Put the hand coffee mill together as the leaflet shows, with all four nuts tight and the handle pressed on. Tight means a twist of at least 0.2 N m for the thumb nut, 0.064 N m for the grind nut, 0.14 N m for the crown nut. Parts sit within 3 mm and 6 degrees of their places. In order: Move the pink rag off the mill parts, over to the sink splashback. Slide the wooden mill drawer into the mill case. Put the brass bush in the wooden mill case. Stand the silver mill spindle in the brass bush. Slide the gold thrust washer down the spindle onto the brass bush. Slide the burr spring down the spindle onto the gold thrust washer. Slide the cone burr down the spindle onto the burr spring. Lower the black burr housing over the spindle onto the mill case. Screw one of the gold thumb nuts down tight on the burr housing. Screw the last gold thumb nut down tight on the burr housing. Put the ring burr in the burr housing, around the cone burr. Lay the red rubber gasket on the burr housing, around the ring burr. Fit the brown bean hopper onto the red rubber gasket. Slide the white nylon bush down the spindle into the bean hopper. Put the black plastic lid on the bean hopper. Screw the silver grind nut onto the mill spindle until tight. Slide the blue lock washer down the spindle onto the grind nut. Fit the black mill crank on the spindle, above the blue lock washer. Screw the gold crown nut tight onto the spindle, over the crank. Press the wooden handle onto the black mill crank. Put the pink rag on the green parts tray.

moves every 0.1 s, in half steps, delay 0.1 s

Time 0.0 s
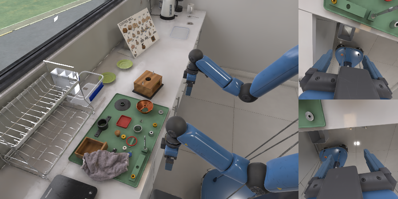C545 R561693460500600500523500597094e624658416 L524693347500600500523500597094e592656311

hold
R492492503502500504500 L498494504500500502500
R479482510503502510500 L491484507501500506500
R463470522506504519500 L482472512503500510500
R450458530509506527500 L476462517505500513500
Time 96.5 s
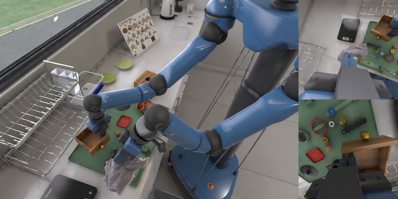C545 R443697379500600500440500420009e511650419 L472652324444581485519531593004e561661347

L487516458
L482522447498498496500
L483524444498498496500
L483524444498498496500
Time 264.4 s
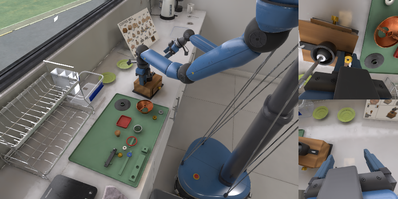C545 R528687543436575513520500598094e627652485 L491699480500600500453500412024e546634423

L500496500500500500513
hold
hold
L502500498
hold
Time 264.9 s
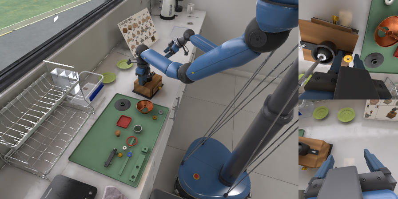C545 R528687543436575513520500598094e627652485 L491698480500600500453500412037e546634423

L502500500500490498500
L500500500500468500500
L500500500500442500500
L500500500500418500500
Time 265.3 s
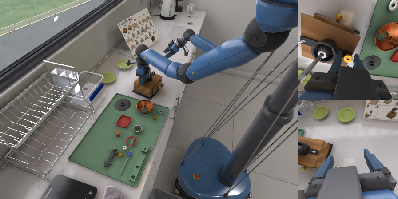C545 R528687543436575513520500598094e627652485 L491698480500600500475500403037e546634423

L500500500500402500500
L500500498500398500500
L500500498500398500500
L500498500500396500500
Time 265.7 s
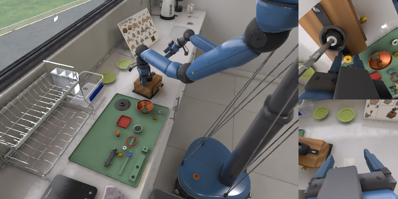C545 R528687543436575513520500598094e627652485 L491699480500600500548500412037e546634423

L500498500500396500500
L502498500500398500500
L502500500500398500500
L500500500500398500500
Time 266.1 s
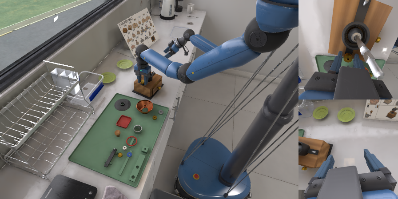C545 R528687543436575513520500598094e627652485 L491698480500600500593500463037e546634423

L500500500500396500500
L500498500500398500500
L500500498500398500500
L500500498500398500500
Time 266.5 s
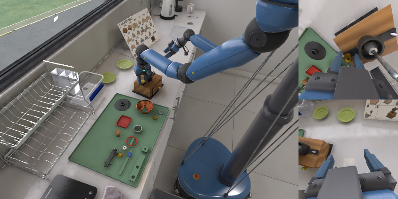C545 R528687543436575513520500598094e627652485 L490698481500600500592500539037e546634423

L500500500500398500500
L500498500500398500500
L500498500500396500500
L500500500500396500500
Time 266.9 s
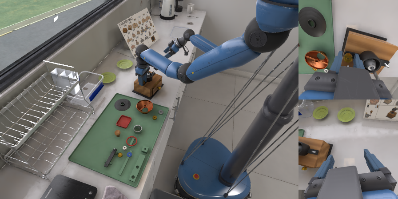C545 R528687543436575513520500598094e627652485 L490698480500600500529500596037e546634423

L500500500500410500500
L500500498500430500500
L500498498500456500500
L500498500500482500500
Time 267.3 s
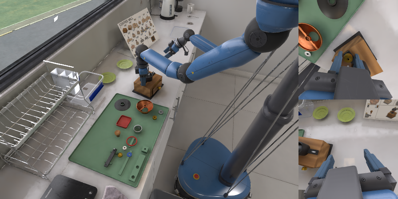C545 R528687543436575513520500598094e627652485 L490698480500600500478500598037e546634423

L500500500500496500500
hold
hold
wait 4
L502502498
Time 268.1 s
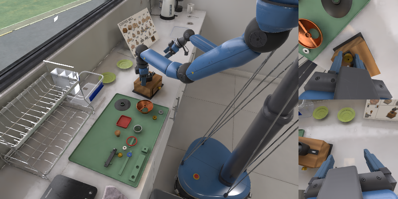C545 R528687543436575513520500598094e627652485 L490698480500600500474500597037e546634423

L502502498500500500494
hold
hold
hold
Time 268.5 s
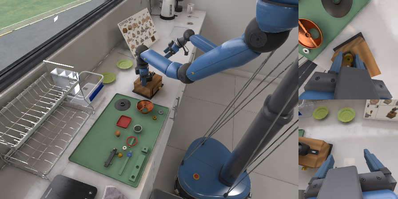C545 R528687543436575513520500598094e627652485 L491699480500600500474500597037e546634423

hold
L500500500500500500494
hold
L500500498500500500494
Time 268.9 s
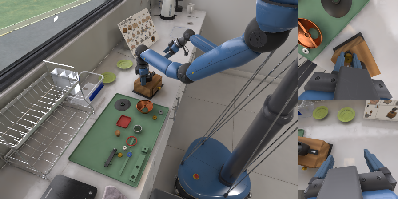C545 R528687543436575513520500598094e627652485 L490699480500600500474500597025e546634423

hold
L500500498500500500494
L500500498500504500500
L500500498500522500500
L500500498500544500500
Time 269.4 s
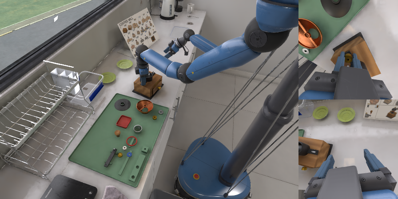C545 R528687543436575513520500598094e627652485 L490699480500600500475500597024e546634423

L500500498500570500500
L500500498500592500500
L500500498500602500500
L500500500500602500500
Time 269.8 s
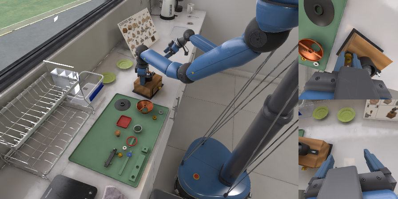C545 R528687543436575513520500598094e627652485 L490699480500600500525500597024e546634423

L500500498500602500500
L500500498500604500500
L500498498500604500500
L500498498500602500500
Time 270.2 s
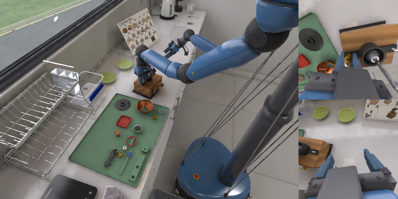C545 R528687543436575513520500598094e627652485 L490699480500600500586500551024e546634423

L500498498500602500500
L500498498500602500500
L500498500500602500500
L500498500500604500500
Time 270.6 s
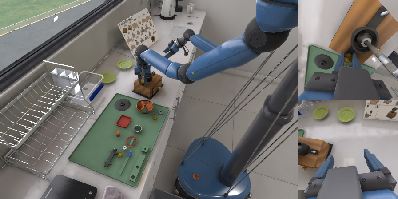C545 R528687543436575513520500598094e627652485 L491699480500600500597500477024e546634422

L502498500500604500500
L502498498500602500500
L502498498500602500500
L502498498500604500500
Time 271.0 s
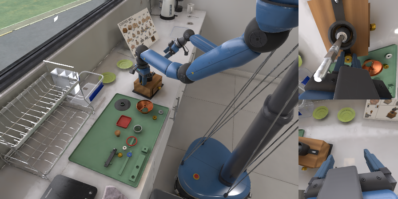C545 R527687543436575513520500598094e627652485 L491699480500600500544500410024e546634423

L502498498500604500500
L502498498500600500500
L502498498500580500500
L502498498500558500500
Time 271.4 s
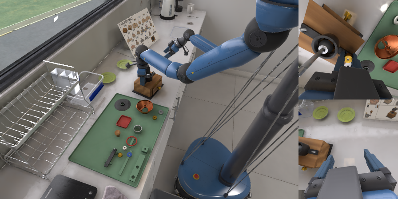C545 R528687543436575513520500598094e627652485 L491699480500600500478500402024e546634423

L502498498500532500500
hold
hold
L502498498500500500514
